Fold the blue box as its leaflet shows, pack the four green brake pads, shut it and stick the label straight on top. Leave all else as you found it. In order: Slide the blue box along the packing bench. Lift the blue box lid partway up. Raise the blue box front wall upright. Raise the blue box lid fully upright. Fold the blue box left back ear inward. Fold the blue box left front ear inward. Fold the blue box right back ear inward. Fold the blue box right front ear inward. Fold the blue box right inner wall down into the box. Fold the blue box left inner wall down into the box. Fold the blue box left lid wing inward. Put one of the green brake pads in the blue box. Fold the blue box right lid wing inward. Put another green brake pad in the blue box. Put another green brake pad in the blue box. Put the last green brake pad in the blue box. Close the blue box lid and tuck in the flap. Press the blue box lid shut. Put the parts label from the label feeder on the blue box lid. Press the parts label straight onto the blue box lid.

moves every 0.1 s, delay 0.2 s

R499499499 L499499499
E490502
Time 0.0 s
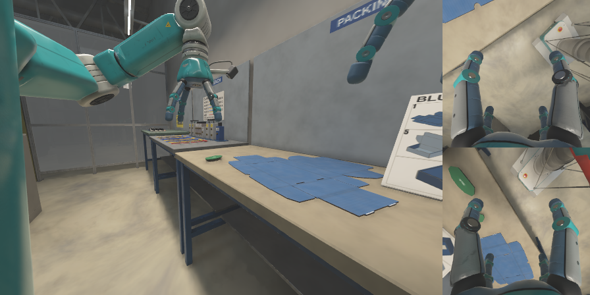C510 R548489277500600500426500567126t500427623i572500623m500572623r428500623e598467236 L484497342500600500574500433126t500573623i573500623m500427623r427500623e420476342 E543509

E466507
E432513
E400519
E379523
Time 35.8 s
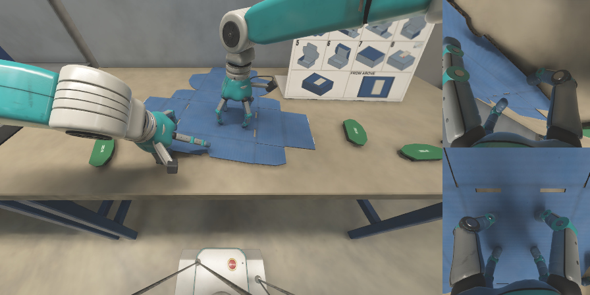C551 R510574342500600500418500443080t500453623i547500623m500547623r453500623e557495293 L469571314511583555485556418044t500528611i596500609m500471611r404500608e394507275 E500550

L494498502
Rr498500500 Le506491504
L499499499500500501500t500501500
hold
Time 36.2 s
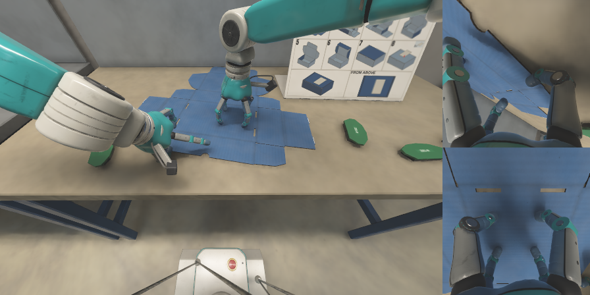C551 R510573341500600500418500443080t500453623i547500623m500547623r454500623e557495292 L468571314512580559486560421044t500528611i596500609m500471611r404500608e404485290 E500550

L500498500
hold
R501500499i500500501m500501500 L499491498498500500500
R501497499 L497484496495500501500
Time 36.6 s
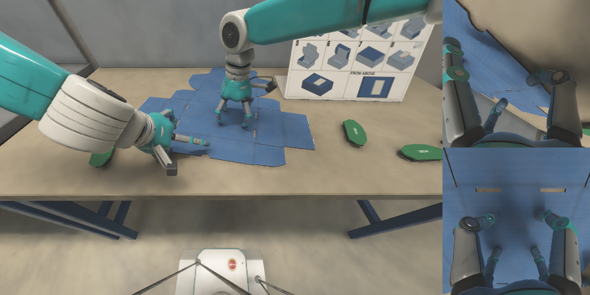C551 R510574341500600500418500443080t500453623i547500623m500547623r453500623e557495292 L468571315511580559485560421044t500529611i596500609m500471611r404500608e404485290 E500550

R501495499r499500500 L496480496493500501500
R500493499r501500500 L497479496493500501500
R500492499i500500499m500499500 L497479496494500501500
R500492499 L497479496494500502500
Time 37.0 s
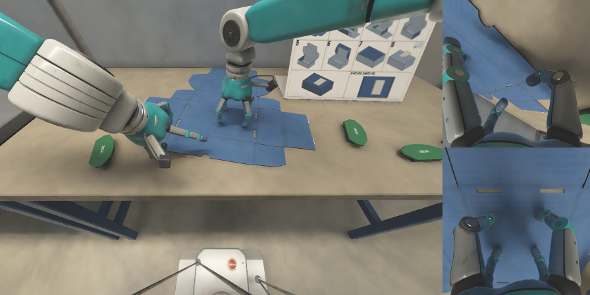C551 R510573341500600500418500443080t500453623i547500624m500547623r452500623e558495292 L466565313510585552485553417044t500529611i596500609m500471611r404500608e403479291 E500550

R500494499 L497486497495500501500
R500496499 L499494498
hold
hold
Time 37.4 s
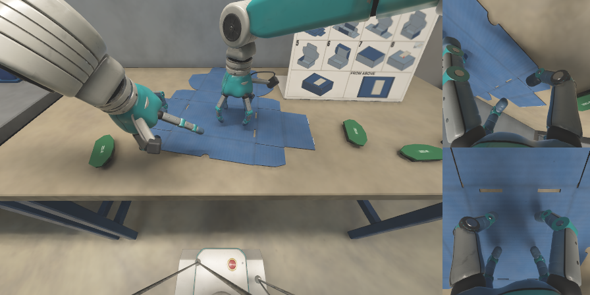C551 R510571341500600500418500443080t500453623i547500623m500546623r453500623e559494293 L465559312509589546484547413044t500529611i596500609m500471611r404500608e401470291 E500550

hold
Lt500504504i498500502m500496504r502500502
Lt500513510i492500507m500484511r509500507
Lt500528513i483500512m500469513r517500512
Lt500535508i480500512m500467508r520500512
Lt500527502i484500508m500473501r516500508
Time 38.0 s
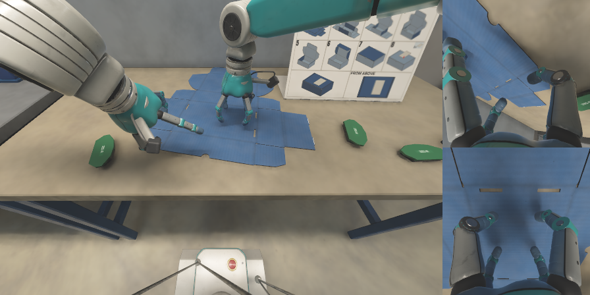C551 R510571341500600500418500443080t500453623i547500623m500546623r453500623e559493293 L465559312509589546484546413055t500534616i594500611m500465616r406500611e401470291 E500550

Lt500517498m500485498r509500504
Lt500507499
hold
Rt500497500i502500500m500503500r498500500 Lt500498500i496500501m500502500r504500501
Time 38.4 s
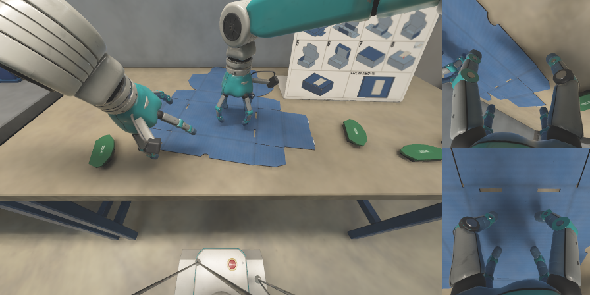C551 R510571341500600500418500443080t500453623i547500623m500546623r453500623e559493293 L465559312509589546484546413126t500570624i574500622m500430624r426500622e401470291 E500550

Rt500489500i511500500m500511500r489500500 L498497496498495497500t500488500i488500500m500511500r512500500
R500498498t500480500i519500500m500519500r481500500 L495496493495489494500t500488500i487500500m500512500r513500500
R499498496t500477500i523500500m500523500r477500500 L493496491494487492500t500490500i489500500m500511500r511500500
R500498496t500485500 L493497490494486491500t500494500i489500500m500510500r511500500
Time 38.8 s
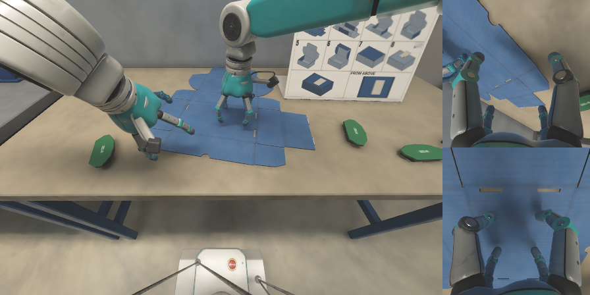C551 R510571341500600500418500443087t500449623i550500623m500550623r450500623e559493293 L465559311509589545487546412122t500568624i568500624m500433624r432500624e400470291 E500550

R500498497t500493499r493500499 L494497490494486491500t500495500i495500500m500504500r505500500
R500498497 L494497490494486491500t500495500i496500500m500504500r504500500
R500498497t500500499 L493497491494486491500t500499500i497500500m500503500r503500500
R500498497 L493496491494487492500t500495500i483500499m500517499r517500499
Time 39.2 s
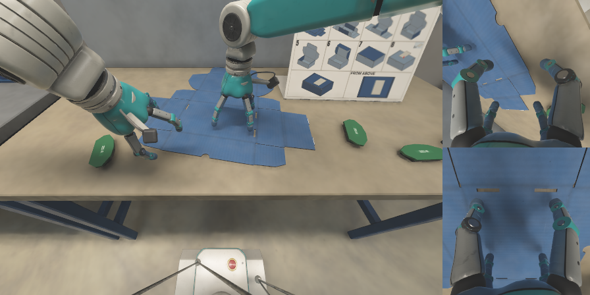C551 R510571340500600500418500443126t500427624i573500623m500573623r427500623e560494293 L462558307512591539512537408098t500556624i554500623m500445623r446500623e393472287 E500550

R500498497 L493496491494487492500t500498500i498500500m500502500r501500500
R500498496 L493497490494486491500t500493500i492500500m500509500r508500500
L493496490494486491500t500500499i507500500m500494500r493500500
R499498497 L493497490493486491500
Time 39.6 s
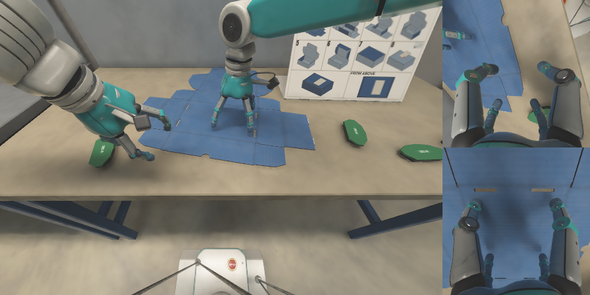C551 R509571339500600500418500443126t500427623i573500623m500573623r428500623e561494293 L459557303517593533535526410084t500552624i545500623m500455623r455500623e386473283 E500550

R499498497 L493497490493486491500
R500498497 L493497490494486491500t500501500e486500488
R500498497e502497502 L494496491494487491500r499500500
R500497497 L494496491494487491500m500499500
